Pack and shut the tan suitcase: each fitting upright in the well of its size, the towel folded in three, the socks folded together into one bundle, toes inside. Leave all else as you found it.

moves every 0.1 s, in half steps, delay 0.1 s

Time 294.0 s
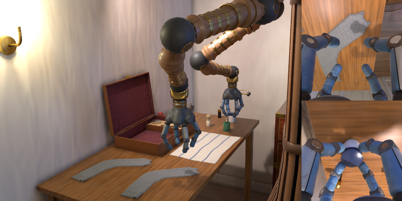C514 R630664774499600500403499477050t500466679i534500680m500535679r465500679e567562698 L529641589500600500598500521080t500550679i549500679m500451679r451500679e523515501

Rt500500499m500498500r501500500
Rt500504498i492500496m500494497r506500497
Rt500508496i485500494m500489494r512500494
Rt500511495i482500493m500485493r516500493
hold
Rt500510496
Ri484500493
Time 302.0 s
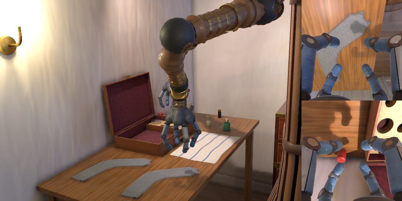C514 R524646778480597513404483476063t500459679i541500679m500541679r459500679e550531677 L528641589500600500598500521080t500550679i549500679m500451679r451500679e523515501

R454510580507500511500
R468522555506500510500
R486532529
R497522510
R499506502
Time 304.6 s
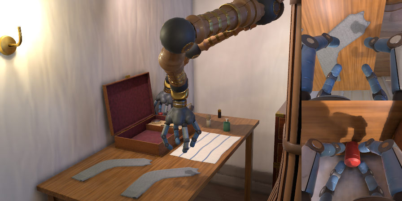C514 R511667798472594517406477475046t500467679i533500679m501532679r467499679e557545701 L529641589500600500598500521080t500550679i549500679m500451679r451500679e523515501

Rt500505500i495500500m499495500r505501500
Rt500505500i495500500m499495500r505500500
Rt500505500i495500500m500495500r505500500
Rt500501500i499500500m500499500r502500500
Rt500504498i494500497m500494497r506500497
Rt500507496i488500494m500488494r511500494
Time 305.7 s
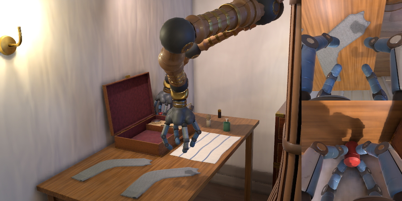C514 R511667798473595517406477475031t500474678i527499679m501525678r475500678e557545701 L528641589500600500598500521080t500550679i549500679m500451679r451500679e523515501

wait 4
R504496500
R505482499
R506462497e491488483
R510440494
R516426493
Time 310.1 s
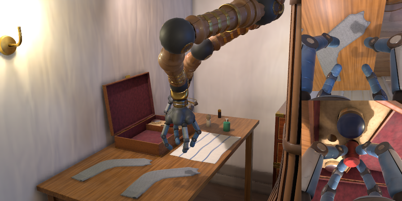C514 R527657733468594506421477443031t500474678i526499678m500525678r475499678e562540639 L528641589500600500598500521080t500550679i549500679m500451679r451500679e523515501

R503524499
R504520500
R503514502
R502506501
hold
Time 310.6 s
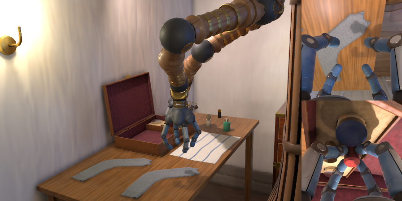C514 R527662734468594506421477443031t500474678i526499678m500525678r475500678e563543640 L528641589500600500598500521080t500550679i549500679m500451679r451500679e523515501

hold
hold
Rt500505497i493500496m500494497r507500497
Rt500501500i499500500m500499500r501500500
Rt500499500i501500500m500501500r499500500
Rt500498500i501500500m500501500r498500500
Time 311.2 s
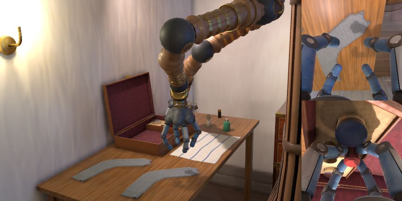C514 R527662733468594506421477443033t500474679i528499679m501526679r474500679e563543640 L528641589500600500598500521080t500550679i549500679m500451679r451500679e523515501

Rt500497499i502500499m500501499r498500499
Rt500497500i502500500m500502500r497500500
Rt500494501i504500500m500505500r495500500
Rt500494501
Rt500493501
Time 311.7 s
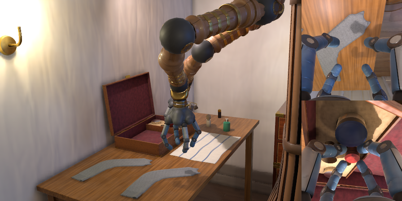C514 R527662733468594506421477443041t500470678i531499678m500530678r470500678e563543640 L528641589500600500598500521080t500550679i549500679m500451679r451500679e523515501

Rm500502500
R503490502t500495502
R503470502r499500500
R507444504t500500501
R519422511t500503499
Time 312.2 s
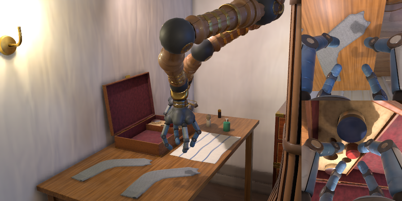C514 R527657734468594506421477443050t500464680i532499678m500533678r467500678e562541640 L528641589500600500598500521080t500550679i549500679m500451679r451500679e523515501

R536428526499502497500t500503499
R556460542498508492500e488492521
R573488554499512490500e489508535
R580498561499512490500e487512546
R583498560499510490500e488514549
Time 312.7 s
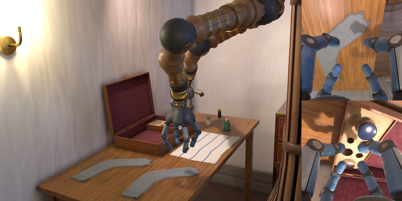C514 R541645744473596508417481448047t500467679i533499678m500533678r467500678e559536642 L529641589500600500598500521080t500550679i549500679m500451679r451500679e523515501

R585498561499510490500e490520552
R585500561499510490500e493524556
R583500560499510490500
R583498560499510490500
R583498560499510490500
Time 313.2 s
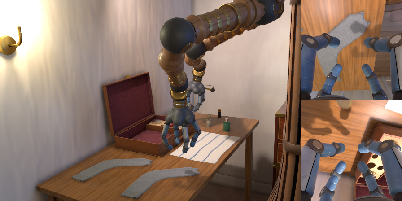C514 R564645760483598509411488457047t500467679i533499678m500533678r467500678e556541657 L529641589500600500598500521080t500550679i549500679m500451679r451500679e523515501

R582500562499512490500
R583500560499512490500e504526565
R583500560499510490500e508528565
R583500560499510490500e509524568
R583500560499510490500e510522571
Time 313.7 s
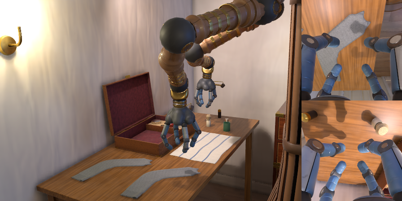C514 R587645777493599508406496467047t500467679i533499678m500533678r467500678e557547676 L528641589500600500598500521080t500550679i549500679m500451679r451500679e523515501

R583498560501510491500e513522570
R580500558501510491500e515520566
R573500554500512488500e516516560
R563506543499510490500e517518550
R546514532
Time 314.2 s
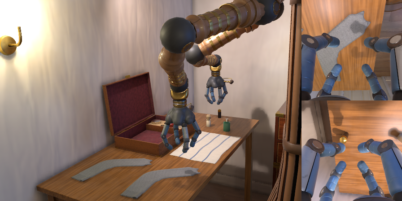C514 R608645793504600507403505476047t500467679i532499678m500533678r467500678e560553695 L529641589500600500598500521080t500550679i549500679m500451679r451500679e523515501

R530514520
hold
R503500502 L503498499
hold
hold
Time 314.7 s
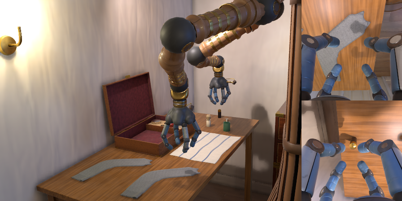C514 R613648796505600507403506477047t500467679i533499678m500533678r467500678e563556702 L529641589500600500598500521080t500550679i549500679m500451679r451500679e523515501

R504518500
R504536500
R504552500
R502560501502502501500
R502550501
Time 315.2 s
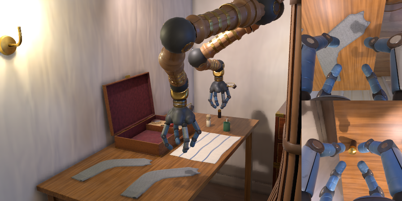C514 R614657796505600507403506477047t500467679i533499678m500533678r467500678e565558702 L529641589500600500598500521080t500550679i549500679m500451679r451500679e523515501

R503532499
R503516499e507512495
hold
hold
hold
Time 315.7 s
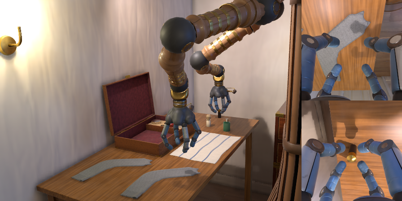C514 R614663796505600508403506478047t500467679i533499678m500533678r467500678e567562702 L529641589500600500598500521080t500550679i549500679m500451679r451500679e523515501

Rt500502500i498501500m500498500r502500500
Rt500505500i496501500m500496500r504500500
hold
Rt500505500i496500500m500496500r504500500
Rt500505500i496500500m500496500r504500500
Rt500505500i496500500m500496500r504500500
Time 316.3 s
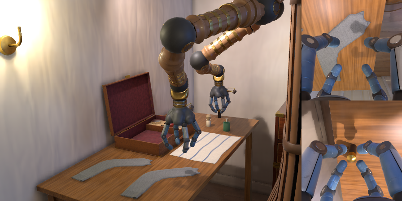C514 R614663796505600508403506478036t500473679i528500679m500528679r471500679e567562702 L529641589500600500598500521080t500550679i549500679m500451679r451500679e523515501

Rt500505500i496500500m500496500r504500500
Rt500505500i496500500m500496500r504500500
Rt500505500i496500500m500496500r505500500
Rt500505500i495500500m500495500r505500500
Rt500505500i495500500m500495500r505500500
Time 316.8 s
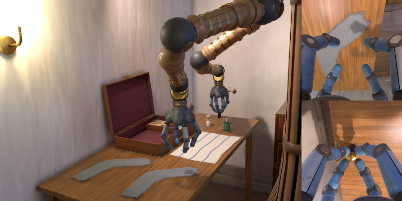C514 R614663796505600508403506478022t500481679i522500679m500523679r478500679e567562702 L529641589500600500598500521080t500550679i549500679m500451679r451500679e523515501

Rt500505500i495500500m499495500r505500500
Rt500500499i495500500m499500500r500500499
Rt500503499i499500500m499497499r502500499
Rt500506497i494500496m500492496r508500496
Rt500510496i490500494m500487494r513500494
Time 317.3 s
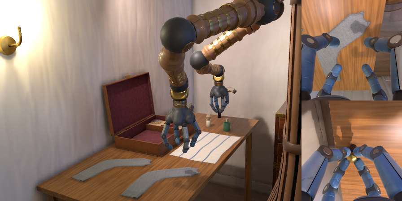C514 R614663796505600508403506478018t500483680i518500680m500521680r479500679e567562702 L529641589500600500598500521080t500550679i549500679m500451679r451500679e523515501

R502500501t500508496i491500495m500488494r511500495
hold
hold
hold
R502496501
R502476501
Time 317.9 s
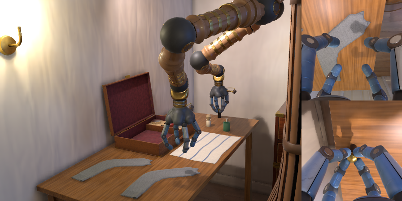C514 R614663796505600508403506478017t500484679i518500679m500520679r481500679e567562702 L529641589500600500598500521080t500550679i549500679m500451679r451500679e523515501

R503452499
R503422499
R497404498e474462494
R479408485498500499500t500509495i489500494m500486493r512500494e472460477
R455426469i488500493m500485492r513500493
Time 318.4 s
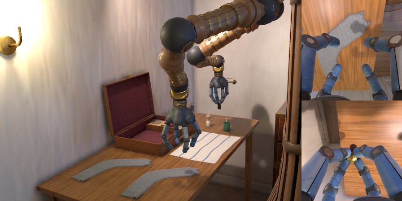C514 R613644796504600508403506478017t500484679i518500679m501520679r481500679e563555701 L529641589500600500598500521080t500550679i549500679m500451679r451500679e523515501

R431458455t500510495i487500493m499484492r514499493
R418488446
R411500442e483476418
R411500442e487478419
R413500443e491476423
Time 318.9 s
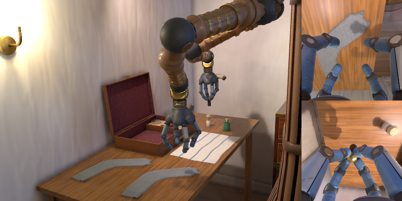C514 R591637782505600508403507478016t500484679i517500678m501520679r481500679e555545682 L528641589500600500598500521080t500550679i549500679m500451679r451500679e523515501

R411500442
R410502443
R410502443
R413500443
R411498442e504480445
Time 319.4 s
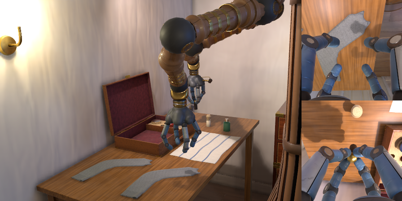C514 R566637765505600508403507478016t500484679i517500678m501520679r481500679e554538662 L529641589500600500598500521080t500550679i549500679m500451679r451500679e523515501

R412498444
R412500444
R414502445i488501494r513500493
R421510449
R442530461
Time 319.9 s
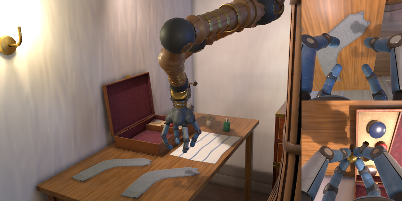C514 R541638749505600508403507478016t500485679i517500679m501520679r481500679e555532649 L529641589500600500598500521080t500550679i549500679m500451679r451500679e523515501

R464550474e511530497
R485552489
R498542499
R503522502
hold
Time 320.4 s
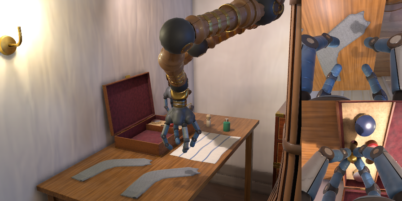C514 R533649745505600508403507478016t500485679i517500679m501520679r481500679e557537648 L529641589500600500598500521080t500550679i549500679m500451679r451500679e523515501

hold
hold
R503504499
R503510499
R504514500
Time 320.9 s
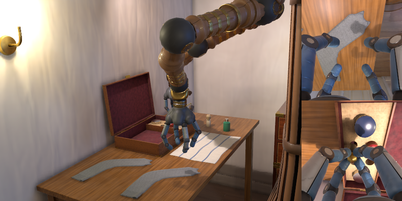C514 R533650744505600508403507478016t500485679i517500679m501520679r481500679e557537648 L529641589500600500598500521080t500550679i549500679m500451679r451500679e523515501

R504516500
R504518500
R502520501
R502524501
R504526500
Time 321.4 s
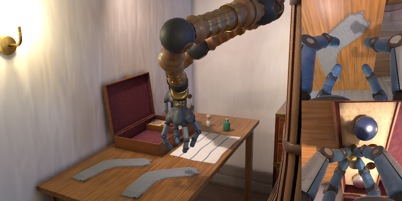C514 R533656744505600508403507478016t500485679i517500679m501520679r481500679e558540649 L529641589500600500598500521080t500550679i549500679m500451679r451500679e523515501

R504522500
R502514501
R502506501i488502493m499484491
R502502501
hold
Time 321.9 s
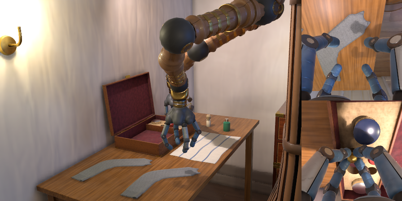C514 R534660744505600508403507478016t500485679i517501679m500520679r481500679e559543650 L529641589500600500598500521080t500550679i549500679m500451679r451500679e523515501

hold
R503498502t500507496i491501495m499488494r510500495
Rt500502499i497500499m500496498r503500499
Rt500499500i501500500m500501500r499500500
Rt500499500i501500500m500501500r499500500
Rt500498500i502500500m500501500r498500500
Rt500498499i502500499m500502499r498500499
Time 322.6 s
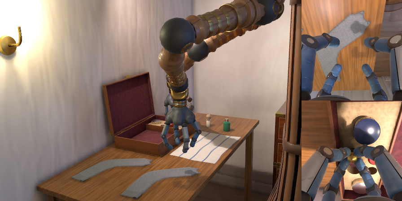C514 R534660744505600508403506478020t500483680i519500679m500522680r480500679e559543651 L529641589500600500598500521080t500550679i549500679m500451679r451500679e523515501

Rt500493499i505500499m500505499r494500499
Rt500491500i508500500m500507500r490500500
Ri506500501m500504500r489499501
Rt500497500m499500500r490499502
R503496502r490498502
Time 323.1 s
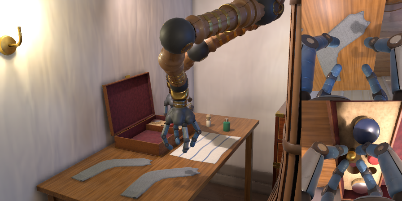C514 R534660744505600508403506478035t500474679i526500679m500528679r475501677e559543650 L529641589500600500598500521080t500550679i549500679m500451679r451500679e523515501

R502478504m500499500r491498503
R505454503r492498503
R514428499r497499502e494468478
R531416495r504500500
R561440487497500501500r507500499
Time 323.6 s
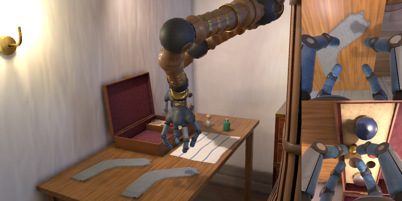C514 R535651744505600508403506478034t500473679i527500679m500527679r466499680e558538647 L528641589500600500598500521080t500550679i549500679m500451679r451500679e523515501

R591472483r507500499
R605492482497500501500e512504475
R608498482495500501500e514514480
R608502482
R606502481496500500500
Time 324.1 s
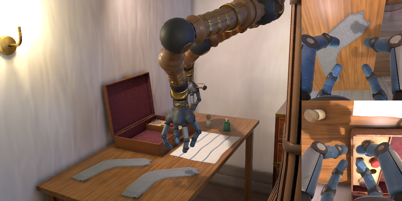C514 R558642739503600506403504478034t500473679i527500679m500527679r473500679e560535639 L529641589500600500598500521080t500550679i549500679m500451679r451500679e523515501

R605500478e513518489
R605500478497500501500e516524493
R606500481496500502500e513526498
R606500481495500501500e511530504
R606500481495500501500e511532509
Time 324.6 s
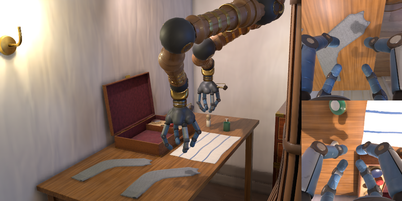C514 R587642733501600503403502477034t500473679i527500679m500527679r474500679e564540635 L529641589500600500598500521080t500550679i549500679m500451679r451500679e523515501

R602502483495500501500e511536513
R581506487
R558508492
R531504495
hold
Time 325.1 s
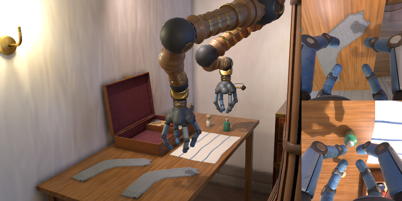C514 R610643729499600500403499477034t500473679i527500679m500527679r474500679e567549638 L529641589500600500598500521080t500550679i549500679m500451679r451500679e523515501

hold
hold
R503518502t500495500i505500500m500505500r495500500
R503538502
R503552502e513522501
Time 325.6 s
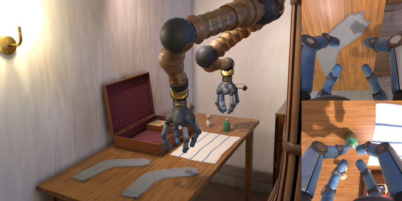C514 R611645729500600500403500477036t500472679i528500679m500528679r473500679e567550639 L529641589500600500598500521080t500550679i549500679m500451679r451500679e523515501

R502558501e516524500
R502548501e512518500
R502532501
R503516502
hold
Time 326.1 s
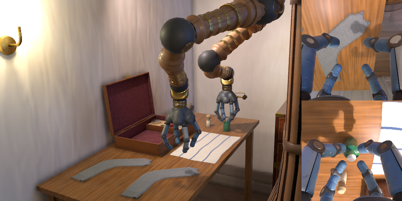C514 R611658729500600500403500477044t500468679i531500679m500532679r469500679e570556640 L529641589500600500598500521080t500550679i549500679m500451679r451500679e523515501

hold
hold
Rt500505500i495500500m500494500r505500500
hold
Rt500505500i495500500m500494500r505500500
Rt500505500i494500500m500494500r506500500
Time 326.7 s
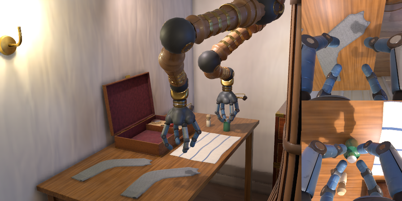C514 R611659729500600500403500477036t500472679i528500679m500528679r472500679e570556640 L529641589500600500598500521080t500550679i549500679m500451679r451500679e523515501

Rt500505500i494500500m500494500r505500500
Rt500505500i494500500m500494500r506500500
Rt500505500i494500500m500494500r506500500
Rt500505500i494500500m500494500r506500500
Rt500505500i494500499m500498499r506500499
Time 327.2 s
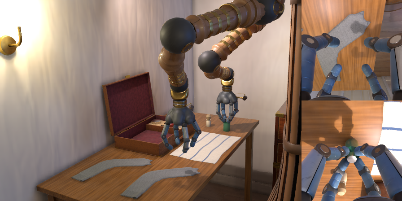C514 R611659729500600500403500477021t500480679i520500679m500520680r480500679e570556640 L529641589500600500598500521080t500550679i549500679m500451679r451500679e523515501

Rt500501499i497500498m500496498r503500498
Rt500504497i492500495m500490495r508500495
Rt500507496i488499493m500485493r513500493
Rt500509495i486500492m500484491r515501492
Rm500485492
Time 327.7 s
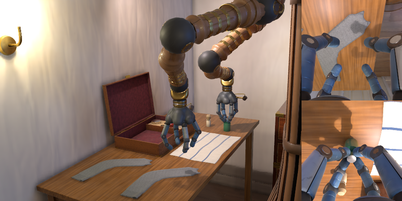C514 R611659729500600500403500477016t500482679i518500679m500517679r482499679e570556640 L529641589500600500598500521080t500550679i549500679m500451679r451500679e523515501

hold
hold
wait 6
R502486501
R502464501
R502438501e487474490
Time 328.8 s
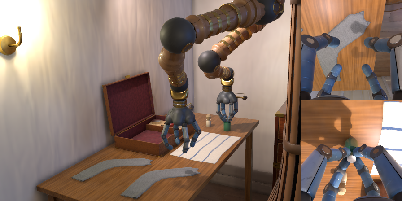C514 R611658729500600500403500477016t500482678i517500679m500517679r482499679e570555640 L529641589500600500598500521080t500550679i549500679m500451679r451500679e523515501

R502410501e484466488
R489404503e477456491
R464416509e475450495
R436442518e477450496
R411474525e480456498
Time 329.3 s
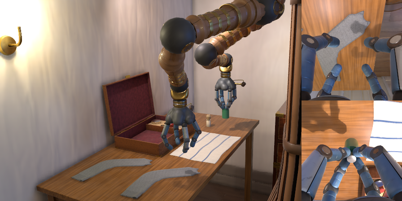C514 R607636730500600500403500477016t500482678i517500679m500517679r482499679e565545637 L529641589500600500598500521080t500550679i549500679m500451679r451500679e523515501

R401496528e482464499
R399500527e485468503
R397498526t500509495i487502493r514500492e485472505
R399498527e485476510
R400498525e485478514
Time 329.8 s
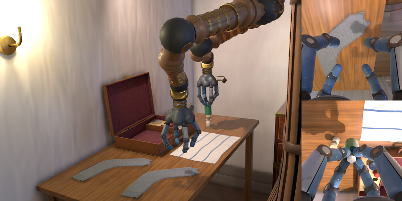C514 R580633737501600500403500477016t500482678i517500679m500517679r482499679e560536639 L528641589500600500598500521080t500550679i549500679m500451679r451500679e523515501

R400498525e486482520
R400500525e486486524
R399498527e486488529
R399498527
R398498524
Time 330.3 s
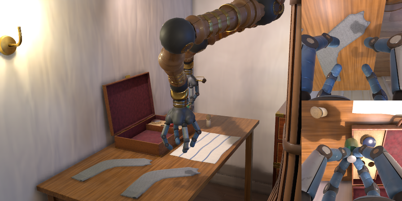C514 R551633744501600500403501477015t500482678i517500679m500517679r482499679e556531645 L529641589500600500598500521080t500550679i549500679m500451679r451500679e523515501

R403500524
R407502525
R422518519e494516543
R445542514
R472552509
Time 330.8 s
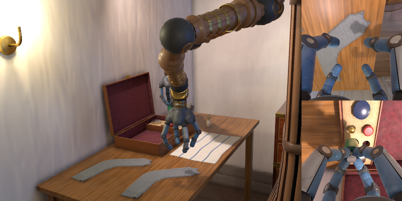C514 R524635750501600499403501477015t500482678i517500679m500517679r482499679e552530656 L528641589500600500598500521080t500550679i549500679m500451679r451500679e523515501

R492546502
R504530500
R506512501
hold
hold
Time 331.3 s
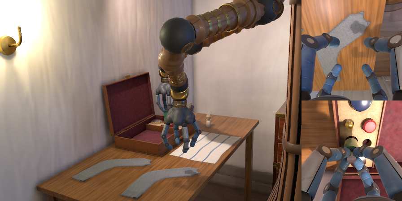C514 R520645751500600500403500477015t500482678i517500679m500517679r482499679e553535660 L529641589500600500598500521080t500550679i549500679m500451679r451500679e523515501

hold
R502504501
R502510501
R502516501
R502518501
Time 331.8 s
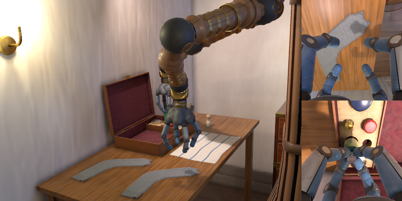C514 R520646751500600500403500477015t500482678i517500679m500517679r482499679e553536661 L529641589500600500598500521080t500550679i549500679m500451679r451500679e523515501

R502520501
R502522501
R502526501
R503528502
R506524501
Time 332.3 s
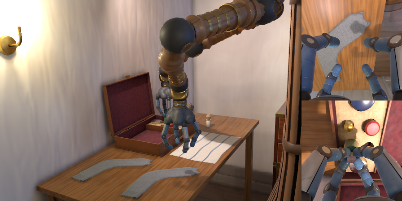C514 R520653751500600500403500477015t500482678i517500679m500517679r482499679e554539663 L529641589500600500598500521080t500550679i549500679m500451679r451500679e523515501

R503516499
R502506501
hold
R503498499
hold
